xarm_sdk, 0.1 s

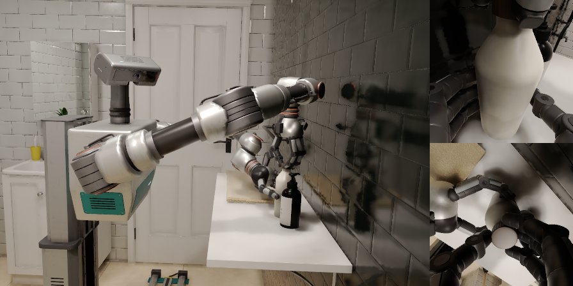R 581 13 1187, 0 0 -100, 74 -68 0, 27, tips 0 -19 145, 23 10 144, 0 25 147, -23 11 144. L 582 18 1084, 56 -77 -31, -81 -59 0, 55, tips 0 41 145, 23 -32 147, 0 -32 146, -23 -33 146. Base. Camera 381 -1129 1419, -3 99 -15, 100 3 3
right.set_servo_cartesian([581.2, 13.3, 1187.2, 179.9, 0.0, 47.3])
right.set_gripper_position(179)
right.move_thumb(0.0, -19.2, 144.8)
right.move_index(23.0, 9.9, 144.2)
right.move_middle(0.0, 25.0, 147.1)
right.move_ring(-23.0, 10.7, 144.2)
left.set_servo_cartesian([582.5, 17.5, 1083.8, 179.7, -71.9, -53.4])
left.set_gripper_position(372)
left.move_thumb(0.0, 40.6, 144.6)
left.move_index(23.0, -31.9, 146.6)
left.move_middle(0.0, -32.4, 146.4)
left.move_ring(-23.0, -32.8, 146.3)
base.move(0.0, 0.0, 0.0)

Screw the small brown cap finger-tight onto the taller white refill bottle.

right.set_servo_cartesian([583.4, 14.3, 1185.3, 179.9, 0.0, 21.3])
right.set_gripper_position(76)
right.move_thumb(0.0, -5.2, 139.8)
right.move_index(23.0, 8.9, 144.2)
right.move_middle(0.0, 5.0, 141.1)
right.move_ring(-23.0, 11.5, 144.4)
left.set_servo_cartesian([582.5, 17.8, 1083.8, 179.6, -71.9, -53.4])
left.set_gripper_position(271)
left.move_thumb(0.0, 5.0, 133.8)
left.move_index(23.0, -12.1, 141.7)
left.move_middle(0.0, -12.4, 141.4)
left.move_ring(-23.0, -12.9, 141.5)
base.move(0.0, 0.2, 0.0)
